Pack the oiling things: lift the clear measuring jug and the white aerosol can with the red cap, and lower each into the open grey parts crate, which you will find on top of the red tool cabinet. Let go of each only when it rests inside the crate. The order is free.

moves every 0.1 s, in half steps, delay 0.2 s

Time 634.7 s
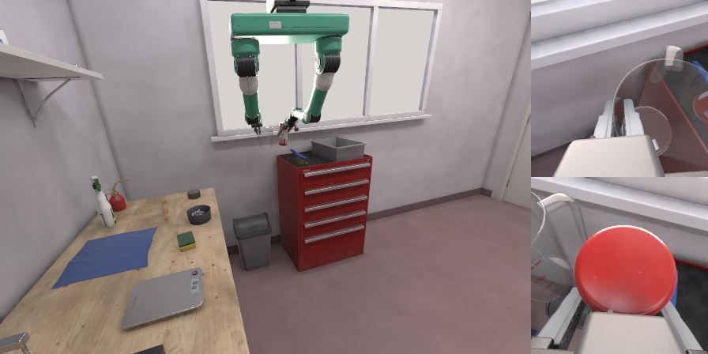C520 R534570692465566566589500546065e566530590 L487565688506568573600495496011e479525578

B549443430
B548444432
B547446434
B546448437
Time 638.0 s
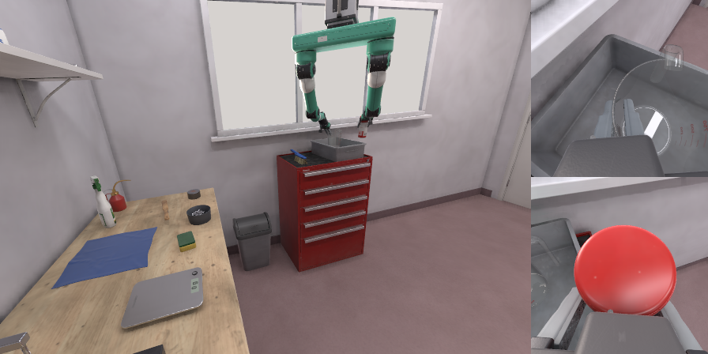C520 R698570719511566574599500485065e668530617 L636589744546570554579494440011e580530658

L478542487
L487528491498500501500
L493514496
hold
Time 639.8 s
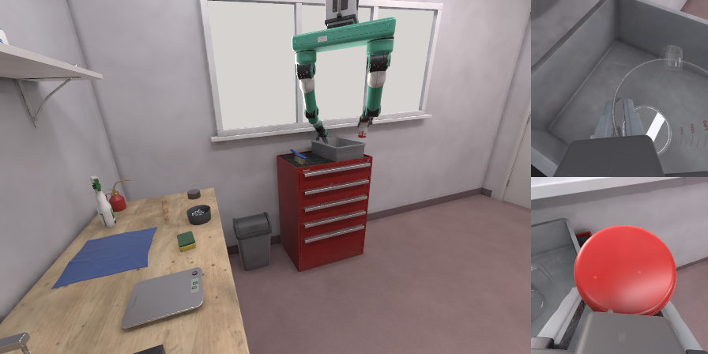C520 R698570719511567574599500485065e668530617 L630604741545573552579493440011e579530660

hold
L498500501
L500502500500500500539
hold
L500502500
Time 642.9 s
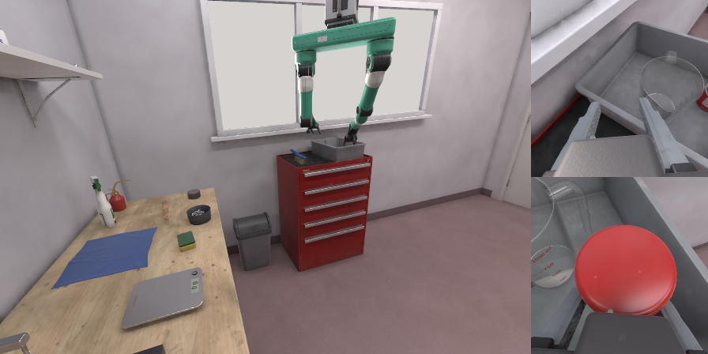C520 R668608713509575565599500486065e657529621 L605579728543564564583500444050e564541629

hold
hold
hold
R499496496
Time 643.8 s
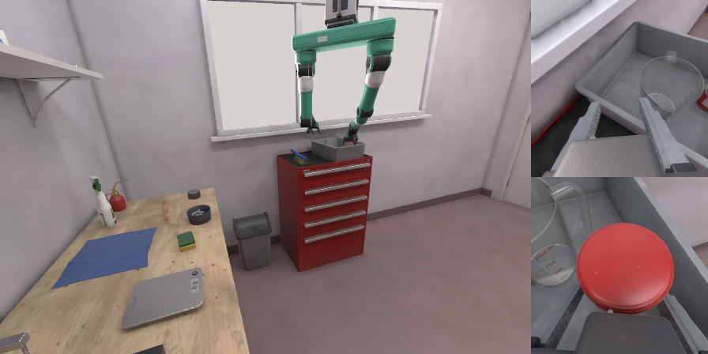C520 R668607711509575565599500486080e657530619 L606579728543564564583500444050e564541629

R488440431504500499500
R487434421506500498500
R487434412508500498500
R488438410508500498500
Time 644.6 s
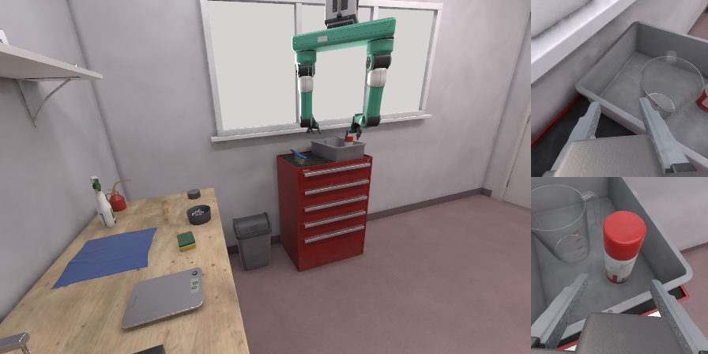C520 R665589688510572569599500486080e653541587 L606579728543564564583500444050e564541629

R499490482
hold
hold
hold
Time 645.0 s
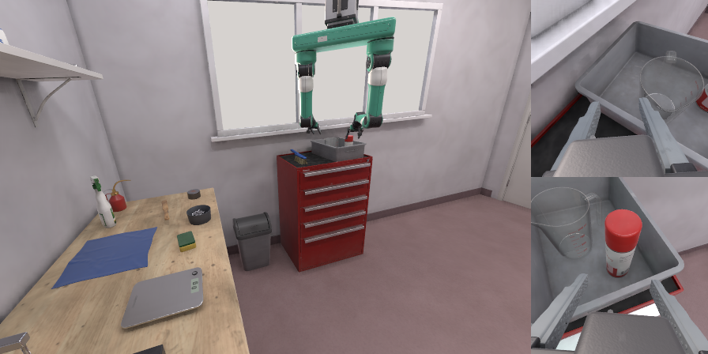C520 R664585683510570571599499487080e652541579 L606579728543564564583500444050e564541629

R500500500
hold
hold
hold
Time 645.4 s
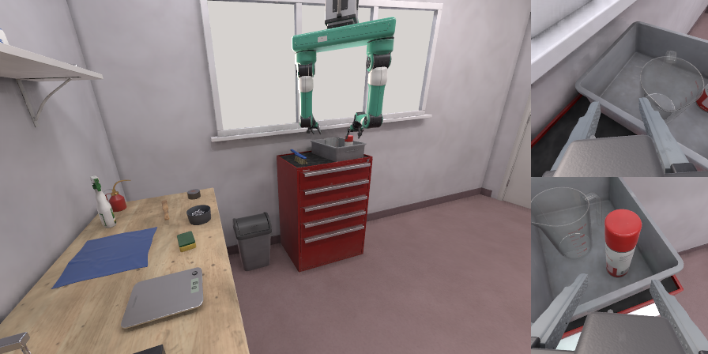C520 R664585683510570571599499486080e652541578 L606579728543564564583500444050e564541629

hold
hold
hold
hold
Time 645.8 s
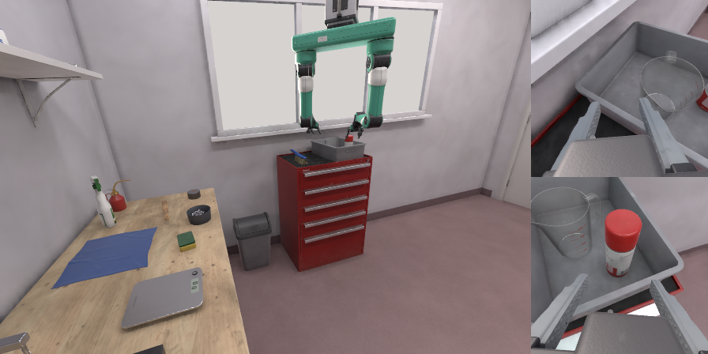C520 R664585683510570571599499486080e652541578 L606579728543564564583500444050e564541629

done
